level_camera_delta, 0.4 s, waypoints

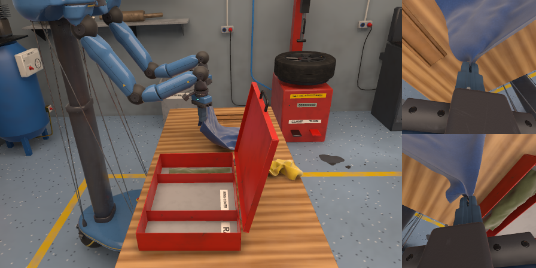R -18 620 1381, 0 100 0, 68 0 -73, 2. L -9 621 1698, 0 100 -1, -74 -1 -68, 2. Base. Camera 834, -2 45 89, 100 4 0

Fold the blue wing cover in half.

R447534506500499500501 L445539515500501500501 B499500500
